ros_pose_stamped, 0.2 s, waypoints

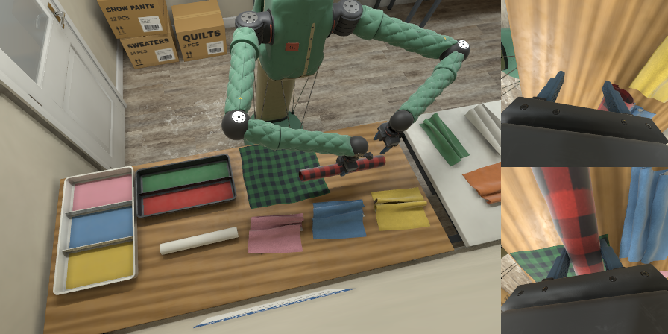R 743 78 139, 1 0 -100, 100 1 1, 53. L 663 308 151, 0 1 -100, 100 1 0, 72. Base. Camera 1175 -462 1272, -42 9 -90, 20 98 1
right_pose: {position: {x: 0.7431, y: 0.0779, z: 0.1395}, orientation: {x: 0.705, y: 0.709, z: 0.002, w: 0.003}}
right_gripper: {position: 0.0530}
left_pose: {position: {x: 0.6635, y: 0.3076, z: 0.1511}, orientation: {x: -0.703, y: -0.711, z: -0.002, w: 0.003}}
left_gripper: {position: 0.0716}
base: {forward: 0.0000, left: 0.0000, turn_left: 0.000}

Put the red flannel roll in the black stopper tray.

right_pose: {position: {x: 0.7426, y: 0.0781, z: 0.1402}, orientation: {x: 0.705, y: 0.709, z: 0.002, w: 0.003}}
right_gripper: {position: 0.0480}
left_pose: {position: {x: 0.6632, y: 0.3078, z: 0.1515}, orientation: {x: -0.704, y: -0.710, z: 0.002, w: 0.007}}
base: {forward: -0.0006, left: -0.0147, turn_left: 0.000}
